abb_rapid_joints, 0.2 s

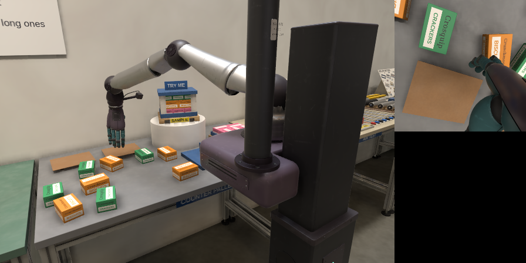R joints -15 72 22 39 -30 61 -129, 753 226 951, 74 -20 -64, -60 25 -76, 96, tips 3 -16 120, 21 130 107, 4 131 108, -13 131 104, -30 124 85. Torso joints 756. Base. Camera -392 490 1275, 82 -49 -29, -52 -86 -3
MoveAbsJ [-15.1,71.7,22.3,38.9,-30.3,60.7,-128.7], vmax, fine, tool0;
g_MoveTo 96.0;
Set_thumb [3.1,-15.7,119.6];
Set_index [21.3,130.0,107.2];
Set_middle [4.0,130.7,108.4];
Set_ring [-12.7,130.8,104.2];
Set_little [-30.4,124.1,84.6];
Set_torso [756.4];
Set_base [0.0,0.0,0.0];

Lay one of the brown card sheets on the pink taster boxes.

MoveAbsJ [-13.6,72.0,24.5,39.8,-31.4,61.3,-141.2], vmax, fine, tool0;
Set_thumb [3.2,-15.9,119.5];
Set_index [21.3,129.7,107.1];
Set_middle [4.1,130.3,108.7];
Set_ring [-12.5,130.7,105.1];
Set_little [-30.8,125.5,83.8];
Set_base [0.0,-0.2,0.0];
